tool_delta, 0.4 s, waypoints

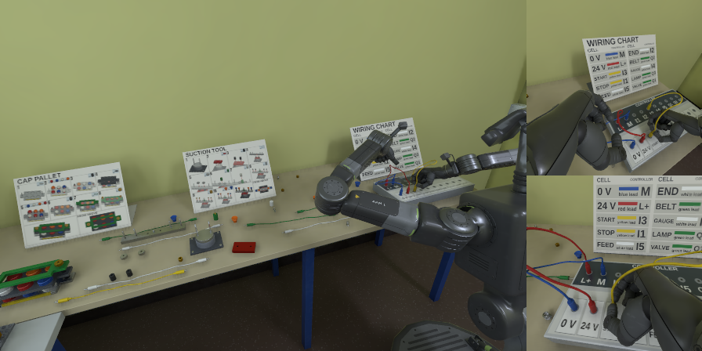R 668 644 1044, -59 80 -6, -11 0 99, 0, tips 20 35 106, 20 54 107, 6 43 71, -10 40 63, -21 39 57. L 520 484 997, 64 76 7, 11 0 -99, 11, tips 17 -28 106, 17 -66 108, 7 -43 74, -10 -41 66, -22 -39 60. Base. Camera 1496, -3 46 89, 100 6 0

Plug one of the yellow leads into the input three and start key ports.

R491499513501499501500t499510496i501490495m500500494r500501494l500502495 L500499500500500500501t500500500i500500500m500500499r500500499l500500500 B500500500
